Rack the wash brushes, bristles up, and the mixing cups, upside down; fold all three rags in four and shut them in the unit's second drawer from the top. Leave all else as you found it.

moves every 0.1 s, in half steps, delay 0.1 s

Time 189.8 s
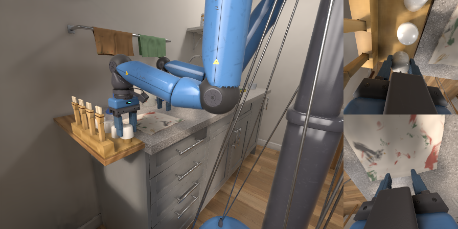C518 R491564462500600500426500567055e567514437 L460565384500600500566499575046e529520346

L501510501
L500508500
L500508500
L501508499
L501508499
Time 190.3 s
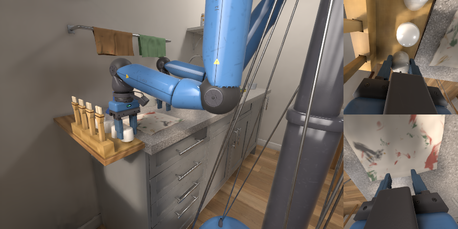C518 R491564462500600500426500567055e567514437 L460568384500600500566499575046e530520346

L500510500
L500510500
L501508499
L501508499
L500500500
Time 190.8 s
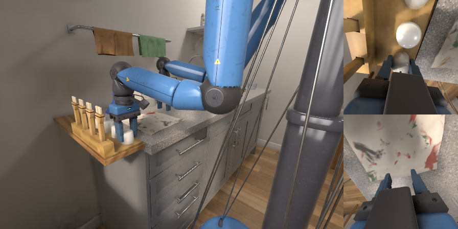C518 R491564462500600500426500567055e567514437 L461570384500600500566500575046e530520345

hold
hold
hold
hold
hold
L501500499500500500516
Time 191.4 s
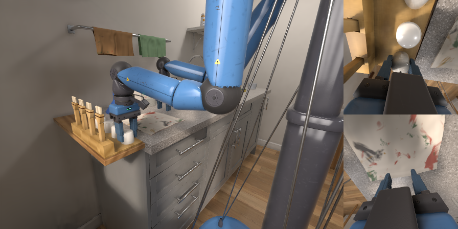C518 R491564462500600500426500567055e567514437 L461570384500600500566500575046e530520346

hold
hold
hold
hold
hold
L500492503
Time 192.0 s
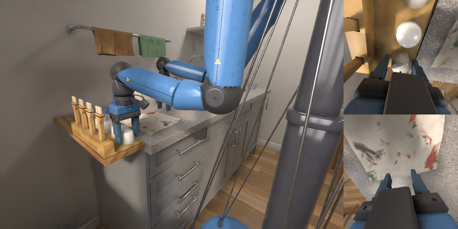C518 R491564462500600500426500567055e567514437 L461570384500600500566499575062e530520345

L501478507
L504464516
L506456530500502500500
L509458544
L514470558499504499500
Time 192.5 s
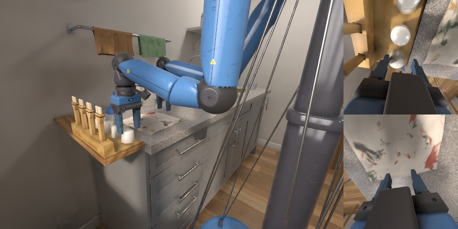C518 R491564462500600500426500567055e567514437 L462561391500600500567500574062e527520347

L515484563499508499500
L514496558500512500500
L510500548501520499500
L506502536501526499500
L501504527503530500503
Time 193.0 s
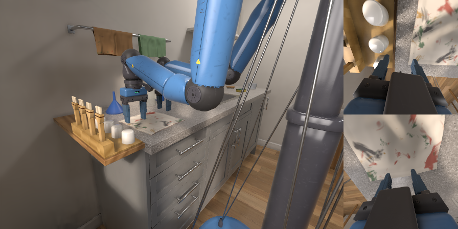C518 R491564462500600500426500567055e567514437 L465559405501600500578500563062e521520352

L501504521500532500500
L501504518500534500500
L500504517500534500495
L500504517500534500500
L500506517500534500500
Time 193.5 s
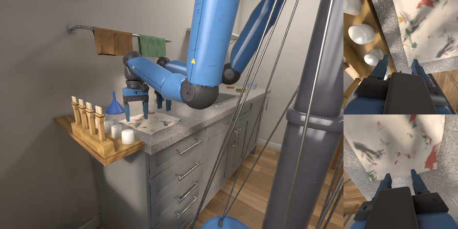C518 R491564462500600500426500567055e567514437 L465560411501600499594500535065e519520355

L500506517500534500504
L497504517503534500500
L498506516501534499500
L500506517500534500500
L499504520500536500500
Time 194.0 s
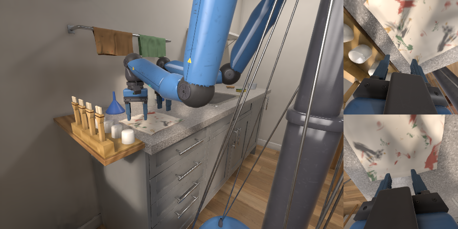C518 R491564462500600500426500567055e567514437 L464562415501600500600499506059e517519357

L498504518500536500500
L498506518501534501503
L498506518501534501500
L497504520500534500500
L498506518500534500495
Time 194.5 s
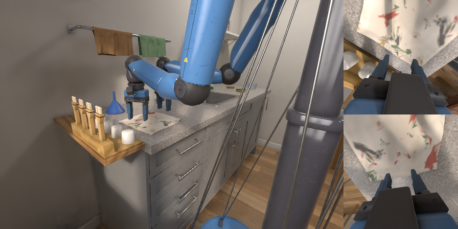C518 R491564462500600500426500567055e567514437 L463564420500600500596500472062e515519360

R500504500 L498506518500534500494
R500506500 L497506517500532500500
R501510499 L497506517500532500500
R501516499 L500510514500530500500
R501522499 L500516511500524500500
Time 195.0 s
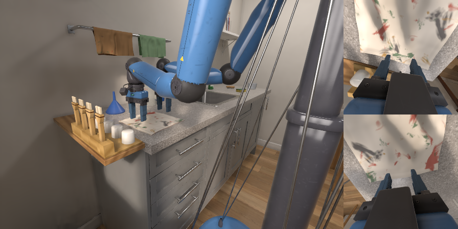C518 R491566462500600500426500567055e567514437 L463566426500600499581499441056e513518364

R499528499 L500524508500518500500
R499528499 L500526506500512500500
R500522500 L500522503501506501503
R501514501 L499514501
hold
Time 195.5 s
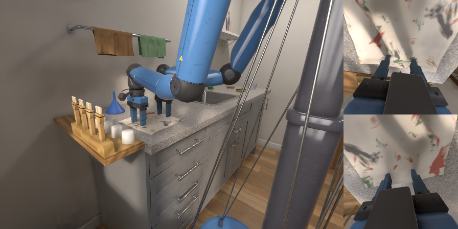C518 R491573461501600500426501567055e567514437 L462572427500600499574500433058e513518365

L500500500500500500496
hold
hold
L501498499500500500507
hold
L500500500
